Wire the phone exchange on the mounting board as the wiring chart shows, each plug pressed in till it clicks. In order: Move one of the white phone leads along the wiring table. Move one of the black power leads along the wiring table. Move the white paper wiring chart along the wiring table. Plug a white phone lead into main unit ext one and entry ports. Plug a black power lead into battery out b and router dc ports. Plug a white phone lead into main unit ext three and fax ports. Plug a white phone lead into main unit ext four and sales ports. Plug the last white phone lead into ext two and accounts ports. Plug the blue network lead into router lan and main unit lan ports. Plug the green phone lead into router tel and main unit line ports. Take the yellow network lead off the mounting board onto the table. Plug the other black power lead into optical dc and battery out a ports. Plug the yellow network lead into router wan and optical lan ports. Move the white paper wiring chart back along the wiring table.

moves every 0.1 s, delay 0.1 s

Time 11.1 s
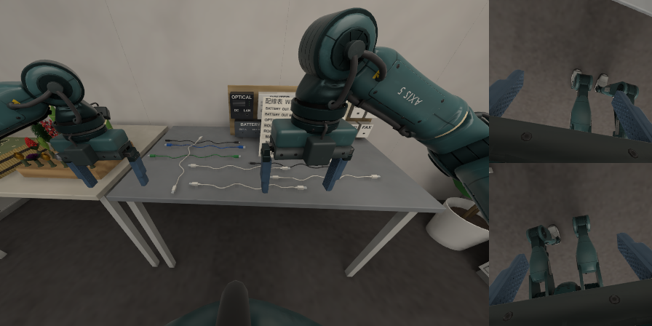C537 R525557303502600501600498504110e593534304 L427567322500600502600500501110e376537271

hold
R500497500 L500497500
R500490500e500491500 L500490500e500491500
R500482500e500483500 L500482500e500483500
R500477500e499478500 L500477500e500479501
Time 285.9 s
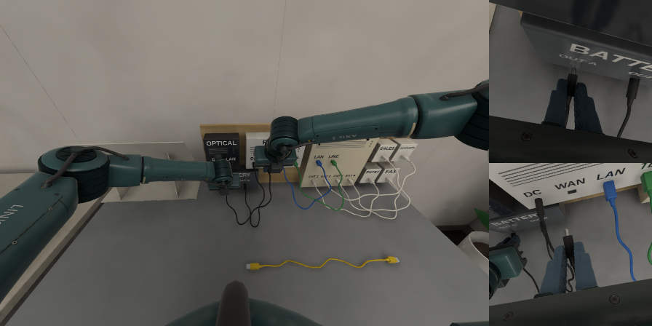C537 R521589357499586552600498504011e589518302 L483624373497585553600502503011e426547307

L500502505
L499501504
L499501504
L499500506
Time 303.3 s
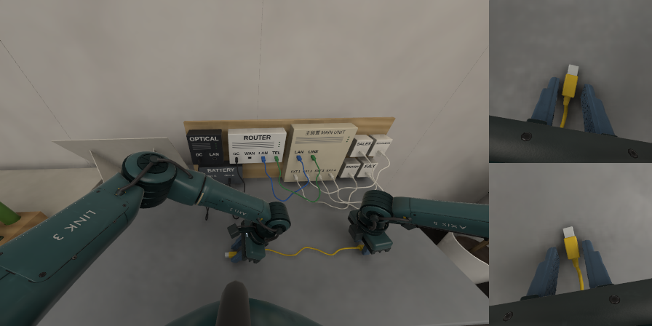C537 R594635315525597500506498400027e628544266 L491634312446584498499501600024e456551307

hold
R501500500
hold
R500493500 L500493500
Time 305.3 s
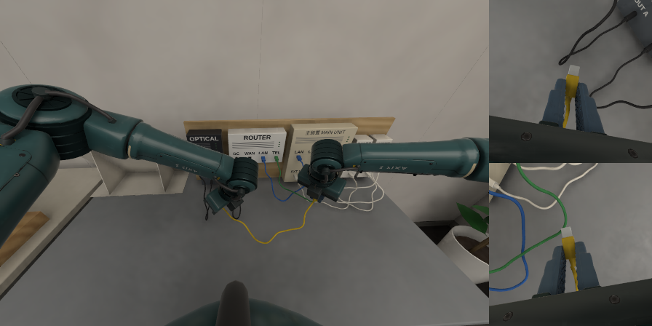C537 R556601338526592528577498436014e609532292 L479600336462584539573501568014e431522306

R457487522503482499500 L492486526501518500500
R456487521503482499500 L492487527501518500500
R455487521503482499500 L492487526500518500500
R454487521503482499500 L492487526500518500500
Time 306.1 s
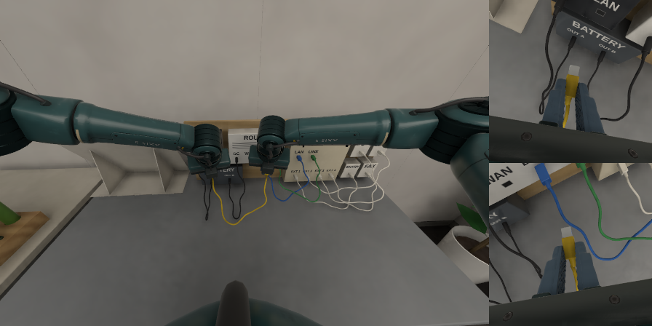C537 R518590357508589545599498485014e584527307 L473589359488584553598501520014e414518300

R478495519503488500500 L498495516501512500500
R488502517502492500500 L500503513500507500500
R494513516 L501513513500503500500e505506504
R498521517 L500520516
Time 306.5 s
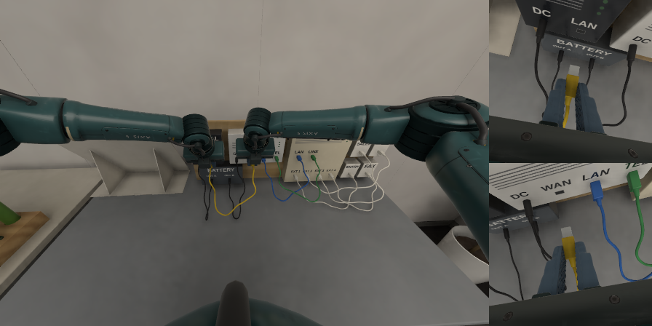C537 R508588366500587549600498503014e576528309 L473587366498584555600501503014e411519299

R500522519 L499521519
R500516520 L499516520
R499509519 L499509519
R499504516 L500503516
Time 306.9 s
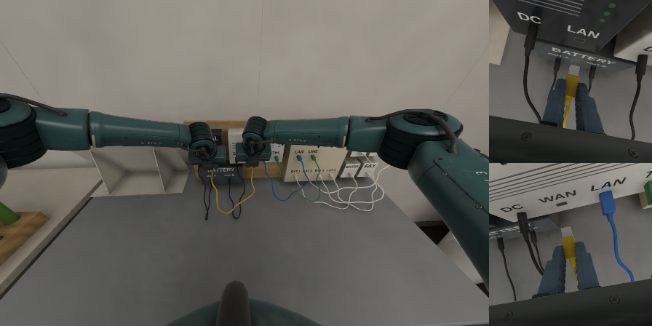C537 R507597374500587549600498504014e572533311 L473595374498584555600501502014e415524302

R500501512 L500500512
R500500508 L500500508
hold
hold
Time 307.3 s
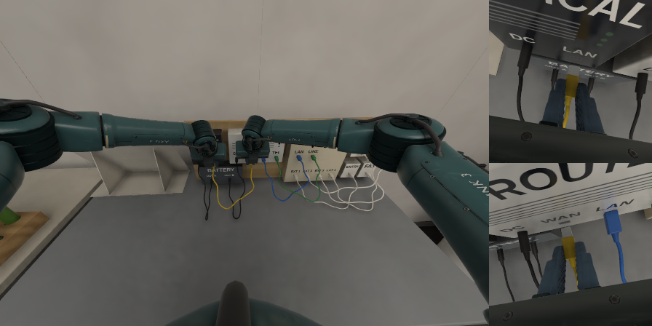C537 R507598379500587549600498504014e569535312 L473596380498584555600501502014e418526303

hold
R500499501 L500498502499501500500
R500499503 L499498504
R500499504 L499499505
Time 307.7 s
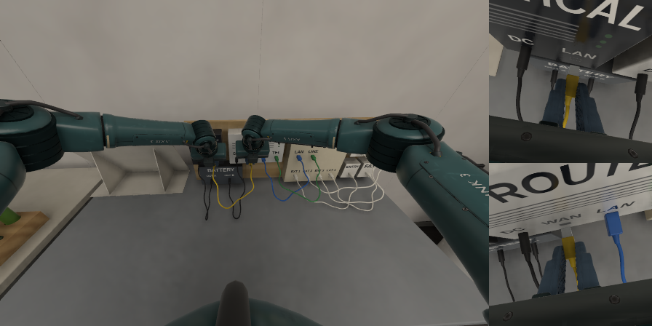C537 R507598380500587549600498504014e569535312 L473595380498584554600501501014e418527303

R499500505 L500500506
R499501505 L500501505
R500502504 L499502504
R500502504 L499501504
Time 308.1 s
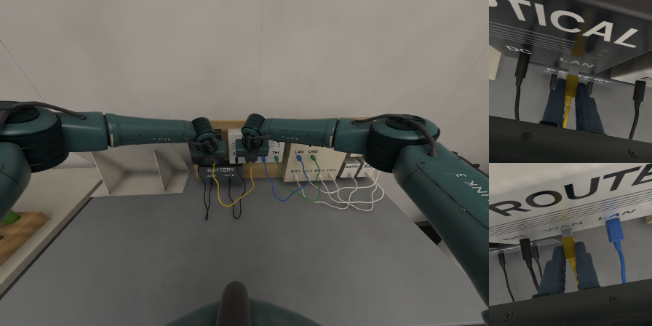C537 R507598382500587549600498504014e567535312 L472595382498584554600501501014e419527304

R500502505 L500501505
R499501508 L500500507
R499500511 L499500510
R499500512 L499500511
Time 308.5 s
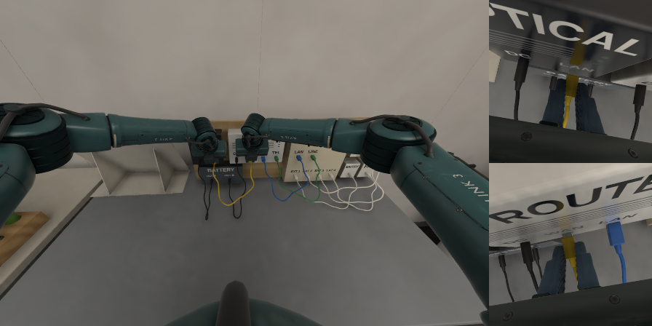C537 R507598383500587549600498504014e566536313 L472596384498584554600501501014e420528305

R499501512 L498500512
R500501511 L499500509
R500501510
R500501507 L499500505
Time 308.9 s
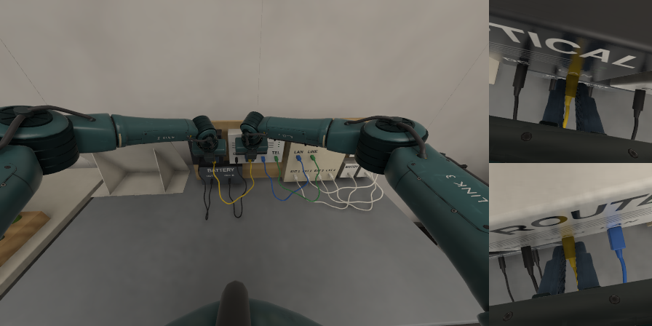C536 R507598385501588547600497504014e564537314 L472596386498585553600501501014e422529306

R500501504 L499501502
L500501501
hold
hold
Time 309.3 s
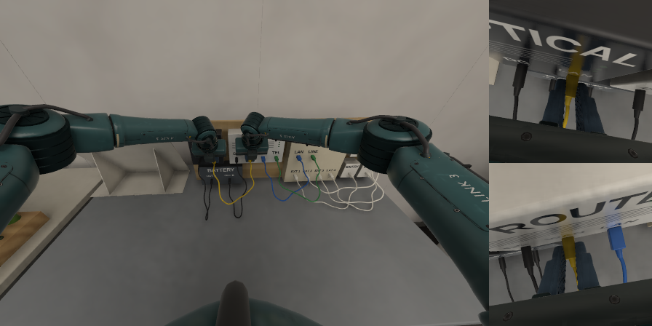C537 R507598384500587548600498504014e565536313 L472596385498584554600501501014e421529305

R500500505501500501516 L499500502500500500526
hold
hold
R499501499
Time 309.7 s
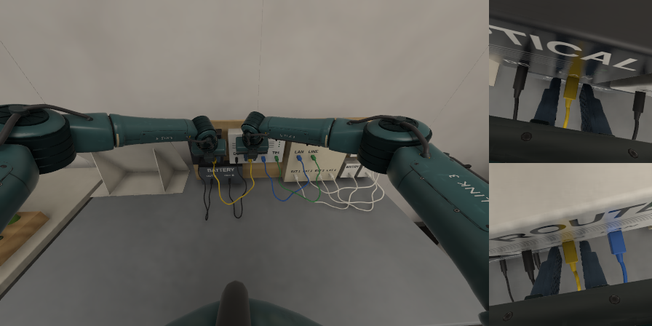C537 R507598385500587549600498503028e565536312 L472596385498584554600501501030e421529305

hold
R500500500
R500495498 L501495497
R500485493 L501486491
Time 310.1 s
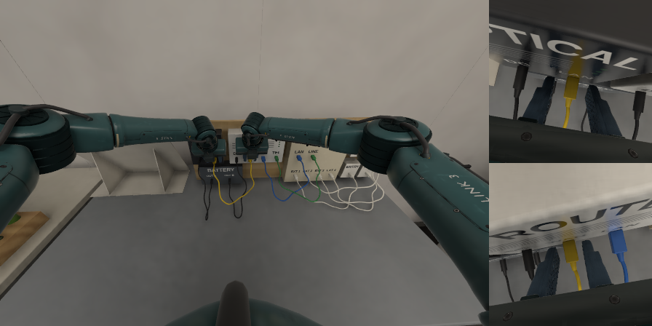C537 R507597385500587549600498504030e565536312 L472595385498584554600501501040e421529305

R501472489 L501474488500497499500
R500462488 L501465487499492497500
R501455491 L500464489498488496500
R501451495501500500500 L499468494498486495500
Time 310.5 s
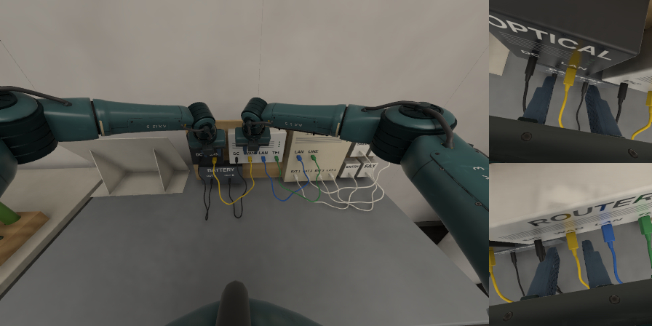C537 R507584380499587549600499504030e569530311 L472583380497585553600498509040e418522303

R503450497 L499472499498484494500
R507451497 L500473500499483494500
R517461491e515478491 L500473500499483495500e510485498
R530477481501500500500 L500474499500484495500
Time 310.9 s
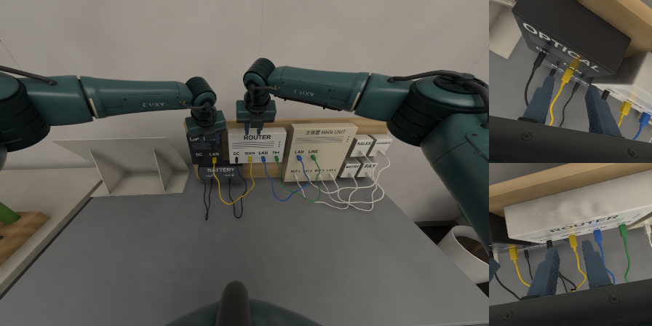C537 R509563379499586550600499504030e571520309 L472570380492586550594490533040e420517301

R539491475 L498475500500484495500
R542498473 L497477501500483494500
R543501473 L492482502501483494500
R544501473500500499500 L485489503502484494500
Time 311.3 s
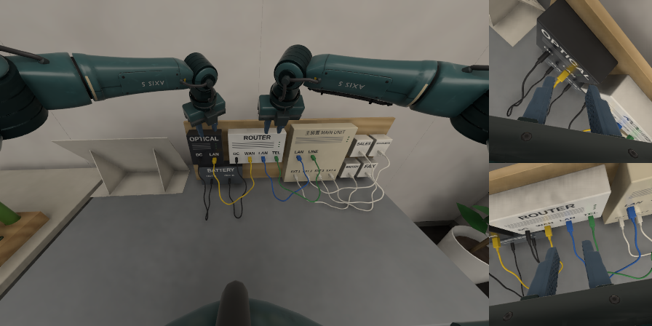C537 R526559368499586552600499504030e588516302 L470560380487587547581483555040e423512300

R543502473 L478494504502484495500
R542502473500500500500 L474497505502483495500
R542501474 L473498506502484495500
R542500475500501500500 L472499506503484495500
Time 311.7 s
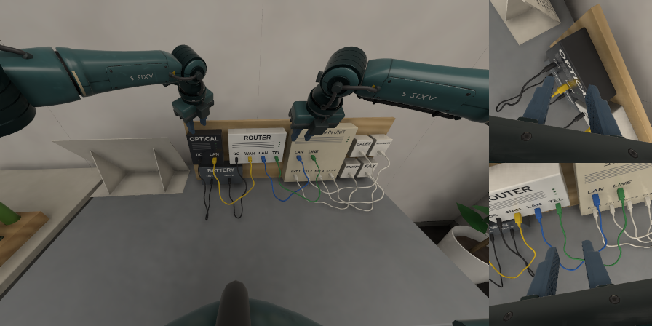C537 R544559356499585552600498504030e607518290 L460557382482587545563475573040e421511299

R542500475 L472500506503483495500
R539501476501500500500e529510463 L472500506503483496500
R534502479 L472500506503484496500
R526502484 L472500505504484496500
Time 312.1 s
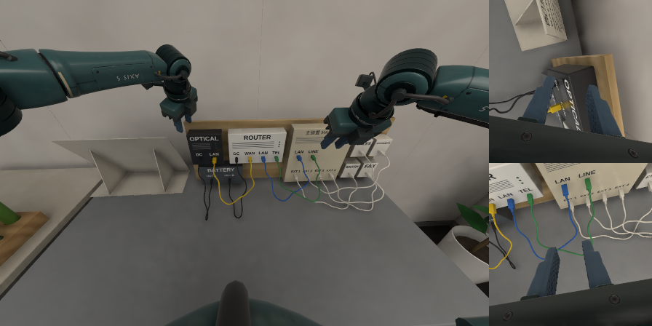C537 R562559345499584554600498503030e621523274 L447557385477587544541468585040e417511298

R516500490 L473500505505484496500
R507500495 L473500506505484497500
L474500505504484497500
L475500505504485497500
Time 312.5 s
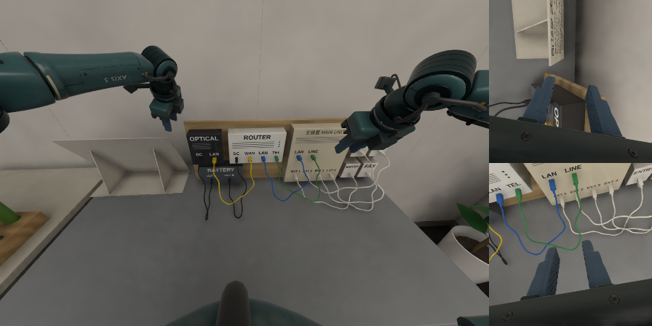C537 R568559341499584553600498504030e626526267 L435557387471585544517460590040e413512297

L478500504504487498500
L482499503503490498500
L488499502502493499500
hold
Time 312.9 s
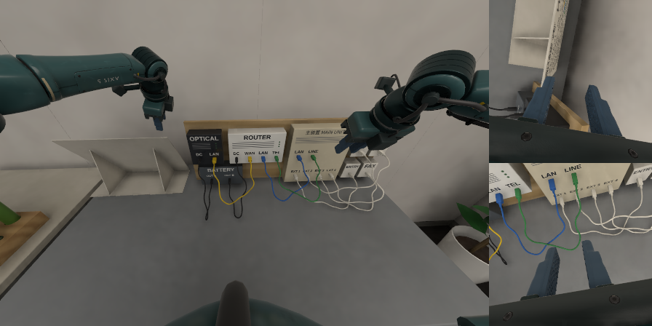C537 R568559341500585553600498503030e626526267 L426557389467584542499455589040e411513297

hold
hold
B500502500
B500505500
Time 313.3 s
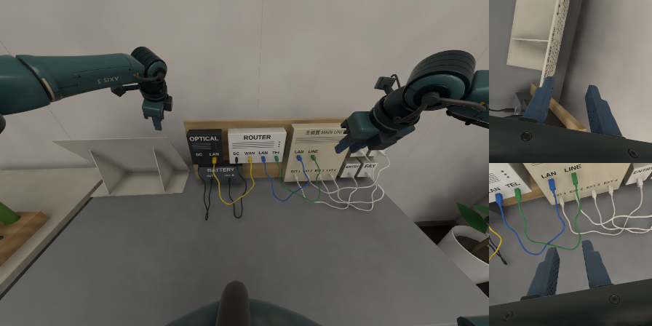C537 R568559341500585553600498503030e626526267 L425557389466584542498455589040e411513297

B500511500
B500517500
B500522500
B500526500
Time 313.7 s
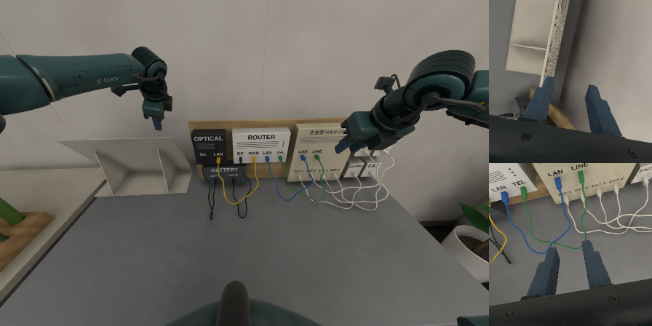C537 R568559341499585553600498503030e627526267 L425557389466584542498455589040e412513297

B500530500
B500533500
B500534500
B499535500
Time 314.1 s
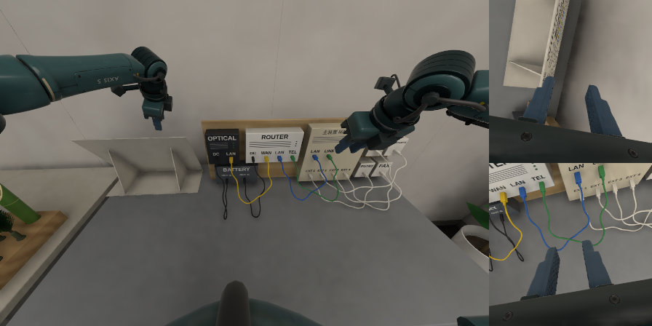C537 R568559341500585553600498503030e628526267 L425557389466584542498455589040e413513297

B499536500
B500535500
B500533500
L500501500 B500529500
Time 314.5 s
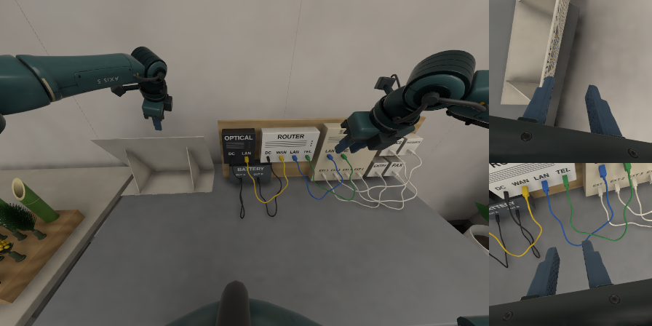C537 R568559341500585553600498503030e628526267 L425557389466584542498455589040e413513297

R501500500 B500526500
B500522500
B500517500
B500512500
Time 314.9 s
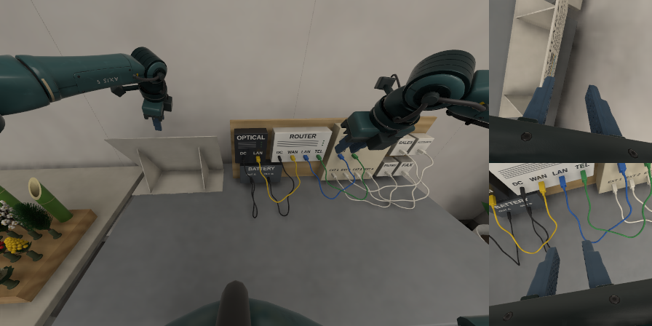C537 R568559341500585553600498503030e627526267 L425557389466584542498455589040e412513297

B500506500
hold
hold
L501500500504490495500
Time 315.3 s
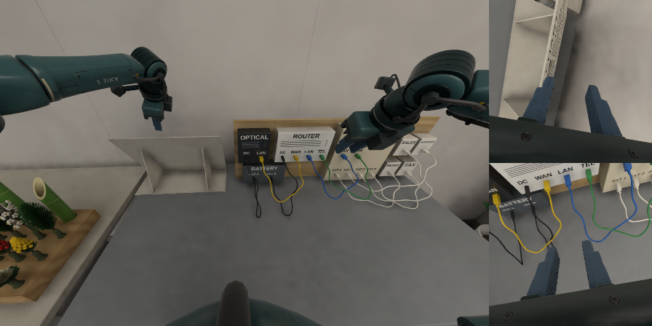C537 R568559341500585553600498503030e626526267 L425557389466584542498455589040e411513297

L500500500508478489500
L499500500513466483500
L500500500516458479500
L500500500517455478500
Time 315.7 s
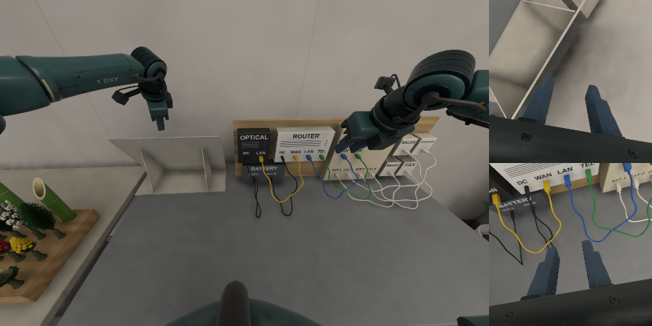C537 R568559341500585553600498503030e626526267 L425557388466585541456447573040e411514297

L500500500517454478500
L500500500518454477500
L500500500518454477500
L500500500517454477500
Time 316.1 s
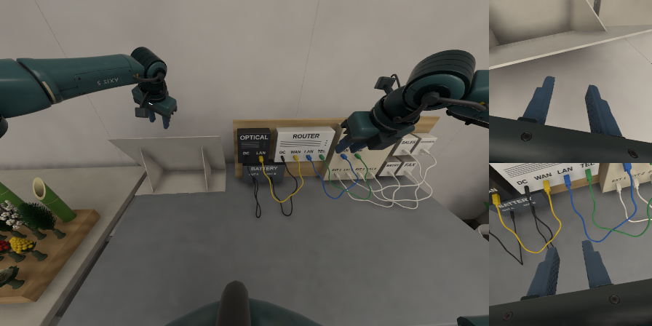C537 R568559341500585553600498503030e626526267 L425557387468585540409460511040e411515297

L500500500517454477500e501499500
L500500500517454478500
L500500500517454478500
L500500500518454477500
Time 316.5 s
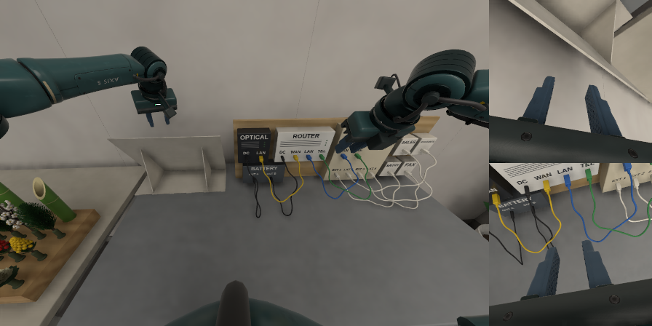C537 R568559341500585553600498503030e626526267 L426558386469586540419498441040e411515297

L500500500517455478500
L500500500515459480500
L500500500514464482500
L500501500511473486500
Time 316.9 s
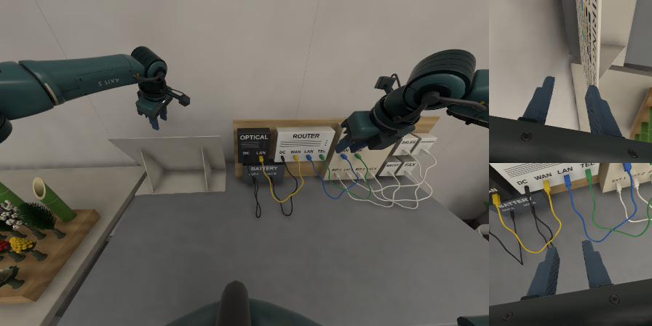C537 R568559341500585553600498503030e626526267 L427558386470586542475535410040e410516297

L500502499507481490500
L500508497504490495500
L501516494
L501524494500499500500
